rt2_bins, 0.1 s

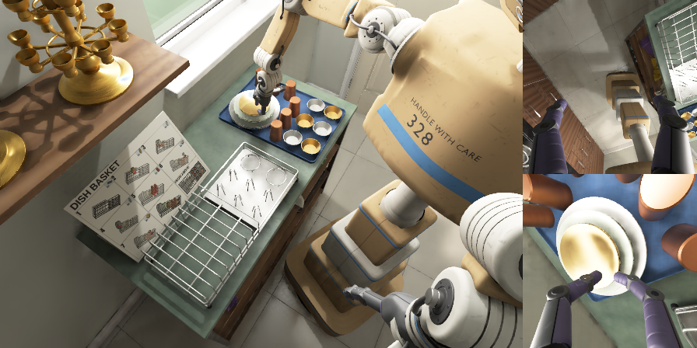R 128 -658 939, -3 -36 -93, 26 90 -35, 16, tips 0 -20 145, 0 13 145. L 440 172 1338, 0 0 -100, 0 -100 0, 126, tips 0 75 146, 0 -74 147. Base. Camera 614 93 1848, -30 -44 -85, -84 55 1

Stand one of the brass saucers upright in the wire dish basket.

0 128 128 122 128 128 128 215 128 128 128 128 128 128 128 128 128 128 128 128 0 128 128 128 128 128 128 128 128 128
